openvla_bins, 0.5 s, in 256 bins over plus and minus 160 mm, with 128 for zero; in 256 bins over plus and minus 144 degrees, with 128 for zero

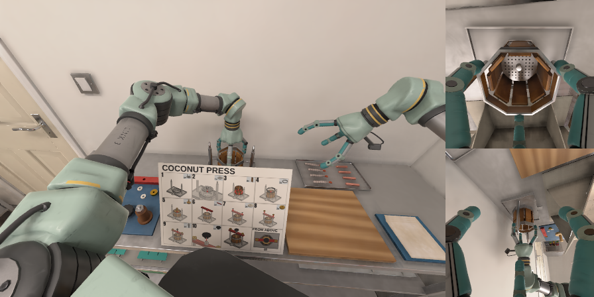R 321 -9 554, -50 48 72, -75 17 -64, 130, tips 0 -73 147, 63 36 147, -63 36 147. L 37 28 740, 0 76 65, 93 -25 28, 117, tips 0 66 148, 58 -34 148, -58 -35 147. Base. Head 26 40. Camera 638, 0 -76 -65

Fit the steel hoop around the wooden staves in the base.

128 128 128 128 128 128 232 128 128 128 128 128 128 128 128 128 128 136 135 128 128 128 183 128 128 128 128 128 128 128 128 128 128 128 128 128 128
